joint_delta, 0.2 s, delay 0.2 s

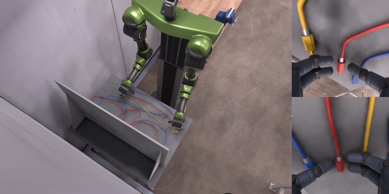R joints 1 -21 95 -14 -109 2, 254 -283 854, 10 -25 -96, 99 5 9, 24, tips 0 -21 129, 12 20 130, -12 20 131. L joints 15 -16 92 2 -113 28, 257 302 858, -7 26 -96, -80 -59 -10, 24, tips 0 21 129, 12 -20 130, -12 -20 130. Torso joints 828. Base. Camera 880 404 2692, -34 -25 -91, -53 85 -3

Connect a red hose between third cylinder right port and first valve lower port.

R500502496500502500500t500500500i500500500m500500500 L503507483502504498501t500500500i500499500m500500500 B500500500
